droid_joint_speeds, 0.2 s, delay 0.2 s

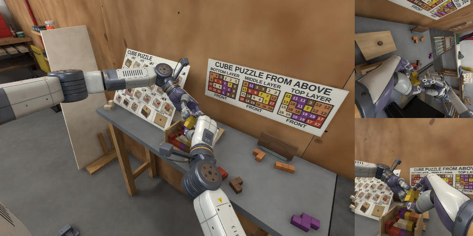R joints 33 29 -54 112 -22 -29 98, 580 39 162, 49 75 -45, 72 -7 69, 22, tips 15 21 125, 15 71 126, 7 44 66, -10 42 58, -22 41 53. L joints 75 29 -79 56 138 -74 37, 605 50 165, -66 -75 -11, -61 43 66, 28, tips 15 -18 125, 15 -77 126, 6 -44 74, -10 -40 66, -21 -39 59. Torso joints 705. Camera 198 -224 516, 62 53 -59, 65 -76 0

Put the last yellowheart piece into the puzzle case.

[0.00, 0.00, 0.00, 0.00, 0.00, 0.00, 0.00, 0.93, 0.000, 0.000, 0.000, 0.000, 0.000, 0.000, 0.000, 0.000, 0.000, 0.000, 0.000, 0.000, 0.000, 0.000, 0.000, 0.00, 0.01, 0.00, 0.03, 0.00, 0.02, 0.01, 0.80, 0.000, -0.016, 0.000, 0.000, -0.016, 0.001, 0.000, 0.000, 0.000, 0.000, 0.000, 0.000, 0.000, 0.000, 0.000, 0.000]
